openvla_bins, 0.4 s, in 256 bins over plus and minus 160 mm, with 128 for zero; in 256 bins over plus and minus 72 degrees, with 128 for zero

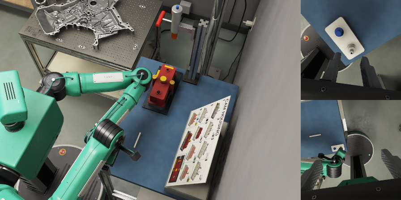R -125 200 1197, -1 48 88, -34 82 -45, 110. L -241 270 1656, -1 48 88, 42 80 -43, 37. Base. Camera 1672, 1 -48 -88

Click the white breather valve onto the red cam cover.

128 128 128 128 128 128 255 126 143 150 127 128 127 85 128 128 128
